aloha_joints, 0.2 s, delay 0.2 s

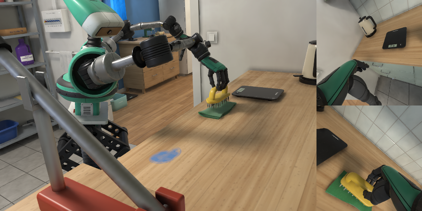R joints 121 40 -106 100 70 -93 101, 569 -191 112, 0 0 -100, 72 -70 0, 21, tips 15 28 124, 21 65 125, 4 64 125, -13 63 122, -28 62 109. L joints 134 53 -109 107 -98 70 -124, 555 184 181, 1 0 -100, -100 0 -1, 96, tips 15 12 123, 21 -106 124, 4 -106 125, -13 -107 122, -28 -104 102. Torso joints 222. Camera 145 -1297 464, 13 93 -34, 98 -17 -8
[2.338, 0.921, -1.907, 1.861, -1.702, 1.224, -2.172, 1.00, 0.015, 0.012, 0.123, 0.021, -0.106, 0.124, 0.004, -0.106, 0.125, -0.013, -0.107, 0.122, -0.028, -0.104, 0.102, 2.115, 0.698, -1.856, 1.741, 1.229, -1.626, 1.770, 0.22, 0.015, 0.028, 0.124, 0.021, 0.065, 0.125, 0.004, 0.064, 0.125, -0.013, 0.063, 0.122, -0.028, 0.062, 0.109, 0.222]

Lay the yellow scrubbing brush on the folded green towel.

[2.336, 0.921, -1.908, 1.861, -1.703, 1.223, -2.172, 1.00, 0.015, 0.012, 0.123, 0.021, -0.106, 0.124, 0.004, -0.106, 0.125, -0.013, -0.107, 0.122, -0.028, -0.104, 0.102, 2.105, 0.698, -1.860, 1.743, 1.220, -1.620, 1.776, 0.07, 0.014, 0.039, 0.121, 0.021, 0.059, 0.123, 0.004, 0.060, 0.124, -0.012, 0.061, 0.121, -0.028, 0.062, 0.109, 0.222]
